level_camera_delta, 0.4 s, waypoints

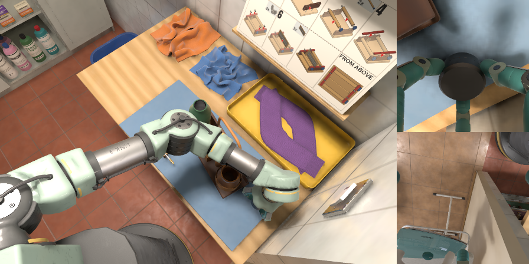R 211 608 -404, 0 100 0, -36 0 93, 142, tips 0 -82 147, 71 41 147, -71 41 147. L 198 854 133, 0 100 0, 81 0 59, 46, tips 0 30 146, 27 -16 146, -27 -15 146. Base. Camera 891, 0 92 40, 100 0 0

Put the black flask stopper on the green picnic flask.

R500500500 L499485500500500500484t500469484i462522475m538521475 B500500500
